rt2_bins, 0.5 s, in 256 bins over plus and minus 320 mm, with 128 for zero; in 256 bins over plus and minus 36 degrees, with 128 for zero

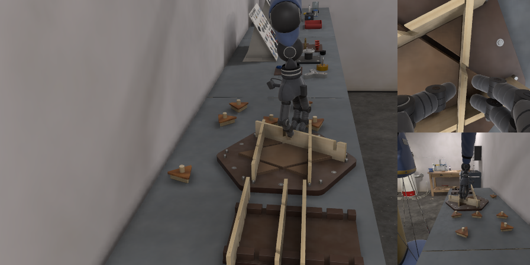R 604 -164 78, -7 -4 -100, -65 -76 8, 21, tips 0 -22 177, 15 21 178, -15 21 178. Camera 831 1173 669, 6 -91 -40, -100 -3 -7

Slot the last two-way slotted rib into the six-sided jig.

0 131 140 141 128 127 113 221 128 128 128 128 128 128 128 128 128
